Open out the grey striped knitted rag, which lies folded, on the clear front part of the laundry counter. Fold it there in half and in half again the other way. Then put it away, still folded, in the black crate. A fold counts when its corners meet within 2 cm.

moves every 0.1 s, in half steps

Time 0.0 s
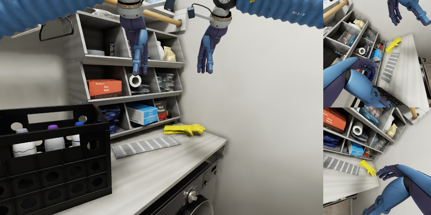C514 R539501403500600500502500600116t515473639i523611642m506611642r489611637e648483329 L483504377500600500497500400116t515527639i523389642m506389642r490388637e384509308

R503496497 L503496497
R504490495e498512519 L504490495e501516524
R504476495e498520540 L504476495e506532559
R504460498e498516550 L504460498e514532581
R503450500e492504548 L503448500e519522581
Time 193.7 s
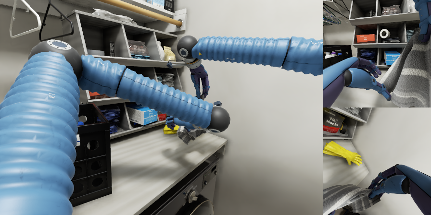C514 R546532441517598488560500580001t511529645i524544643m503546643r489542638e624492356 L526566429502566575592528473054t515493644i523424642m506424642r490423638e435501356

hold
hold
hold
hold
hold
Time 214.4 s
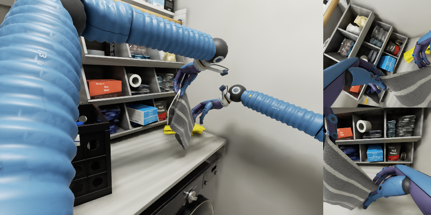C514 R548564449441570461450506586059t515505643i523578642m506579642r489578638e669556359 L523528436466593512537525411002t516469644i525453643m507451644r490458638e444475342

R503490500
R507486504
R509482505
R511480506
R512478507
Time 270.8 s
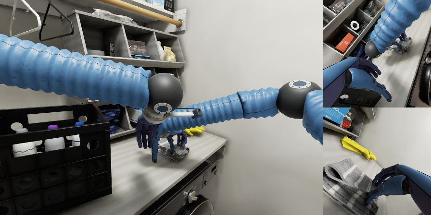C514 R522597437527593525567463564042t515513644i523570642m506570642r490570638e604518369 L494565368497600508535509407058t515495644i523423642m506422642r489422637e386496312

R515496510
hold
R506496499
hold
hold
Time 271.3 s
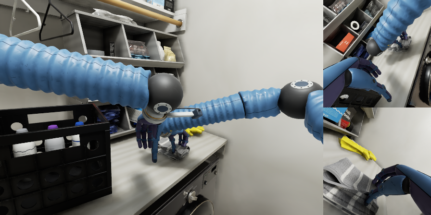C514 R524597438527593525567463564042t515513644i523570642m506570642r490570638e605518369 L494565368497600508535509407058t515495644i523423642m506422642r489422637e386496312

R495494491496500505500
R486492483492500509500
R482488478489500514500
R485484477484500516500
R494478485483500517500
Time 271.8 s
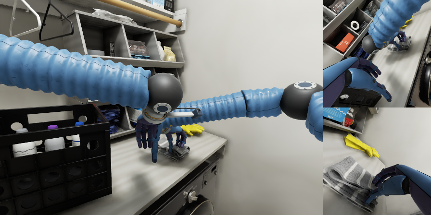C514 R520596434519597518570474566042t515513644i523570642m506570642r490570638e607519370 L494565368497600508535509407058t515495644i523423642m506422642r489422637e386496312

R506476492483500517500
R519480502487500515500
R524484509491500511500
R516490506495500506500
hold
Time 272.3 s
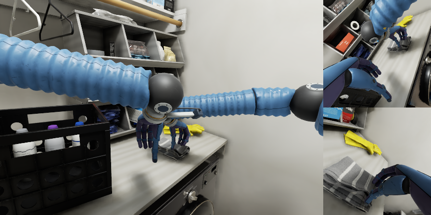C514 R522592434507599507572490568042t515513644i523570642m506570642r490570638e615520370 L494565368497600508535509407058t515495644i523423642m506422642r489422637e386496312

hold
hold
hold
R510498500505500494500
R519498502509500489500
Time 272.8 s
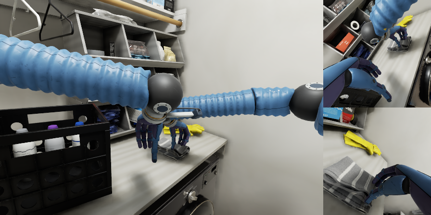C514 R523592435510599509572486568042t515513644i523570642m506570642r490570638e615520370 L494565368497600508535509407058t515495644i523423642m506422642r489422637e386496312

R523498501514500486500
R523500501516500484500
R516506500513500487500
R508514499510500490500
R504518498
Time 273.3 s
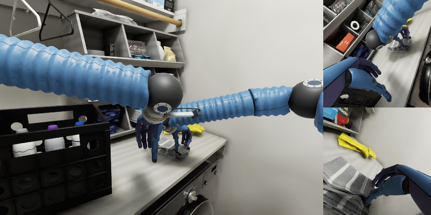C514 R527595436521596520569471566042t515513644i523570642m506570642r490570638e613518369 L494565368497600508535509407058t515495644i523423642m506422642r489422637e385496312

R501518496504500495500
R496512492
R492506488
R489502488
R489500488t499499500
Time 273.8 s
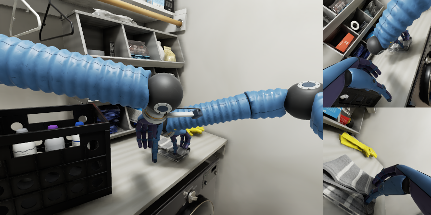C514 R525598435522595521569469566042t515513644i523570642m506570642r490570638e610519370 L494565368497600508535509407058t515495644i523423642m506422642r489422637e386496312

R489500488
R490500490
R495500493
hold
Rt500498500
hold
Rt500498499
hold
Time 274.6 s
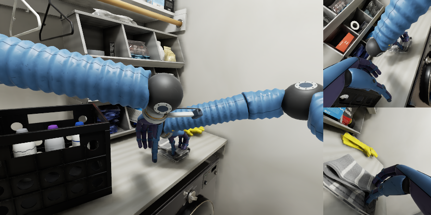C514 R523598433522595521569469566042t514513644i523570642m506570642r490570638e608519370 L494565368497600508535509407058t515495644i523423642m506422642r489422637e386496312

hold
R503498500495500506500
R504500501490500512500
R509500502484502516500t500497499
R509502502483502517500
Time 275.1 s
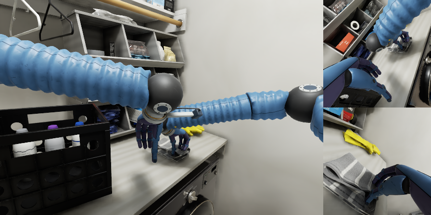C514 R523599434514598513572481567041t515514644i523570642m506570642r490570638e612521370 L494565368497600508535509407058t515495644i523423642m506422642r489422637e386496312

R507502501487500515500t500496499
R507500501491500511500
hold
R501498498499500502500
hold
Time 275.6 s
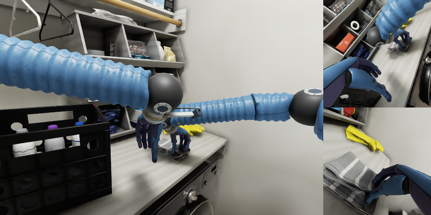C514 R523600434508599507573490568042t515513644i523570642m506570642r490570638e616524371 L494565368497600508535509407058t515495644i523423642m506422642r489422637e385496311

Rt500496499
hold
hold
R501498496t500503500i500497500m500497500r500496500
R498498493t500507500i500493500m500493500r500493500
R496498492501500498500t500511500i500490500m500490500r500490500
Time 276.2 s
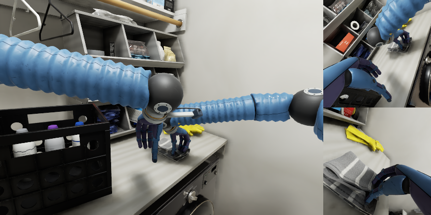C514 R523600433508599507572490568036t515516644i523567642m506567642r490566638e616524371 L494565368497600508535509407058t515495644i523423642m506422642r489422637e385496312

R496496492503500497500t500506500i500497499m500498499r500495500
R496496492504500495500t501522500i499489496m500494498r500495500
R496498492504500495500t502537496i498482493m500490496r500495500
R496498492505500497500t502537495i498482494m500489497
R498496493505500497500t502524495i498486496m500490498r500494500
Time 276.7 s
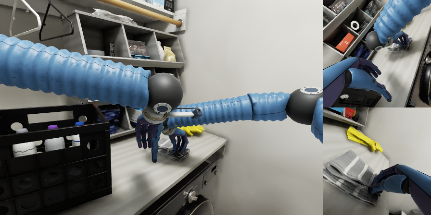C514 R521600432511599510572485568001t515540644i523554639m506556640r490557638e613523371 L494565368497600508535509407058t515495644i523423642m506422642r489422637e386496312

R499496494504500495500t501514497i498489498m499492499r500493500
R499496494t500507499i499492499m499494500r500494500
Rt500504499i500495500m500496500r500495500
Rt500503500i500496500
Rt500502500i500497500m500497500r500498500
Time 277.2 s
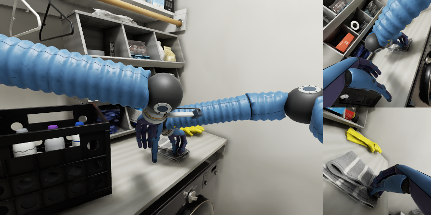C514 R521600432513598512572482567003t515535644i523552641m506553641r490548638e612522370 L494565368497600508535509407058t515495644i523423642m506422642r489422637e386496312

Rt500501500r500498500
Rt500501500i500498500
Rt500500499i500499500m500499500
hold
R503490497501500498500t500509499i499494498m500497499
R504480498505500497500t501524497i497487495m500492497r500499500
R505470497507500495500t503538492i496480491m500488495
